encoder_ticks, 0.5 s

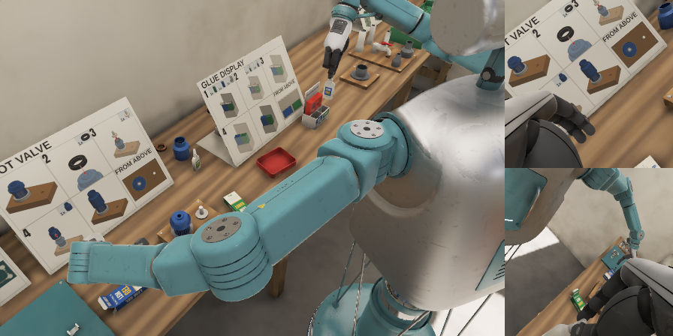R joints 95 -2 -60 56 109 -99 -65, 463 69 1095, -4 6 -100, -64 77 7, 0, tips 15 36 124, 16 54 126, 7 45 62. L joints 92 118 -113 71 141 -38 -49, 207 733 882, 6 -13 -99, -92 -39 -1, 56, tips 15 -11 124, 21 -82 125, 4 -82 125. Torso joints 289. Base. Camera -311 590 1628, 66 -25 -71, -35 -94 0
3123,2024,1371,2688,3289,926,1304,0,15,36,124,16,54,126,7,45,62,3090,3388,761,2861,3650,1611,1485,56,15,-11,124,21,-82,125,4,-82,125,289,0,0,2048

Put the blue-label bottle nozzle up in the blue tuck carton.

3123,2024,1371,2688,3288,925,1305,0,16,43,122,17,46,124,7,45,62,3262,3384,621,2749,3634,1577,1422,56,15,-11,124,21,-82,126,4,-82,125,289,0,0,2048
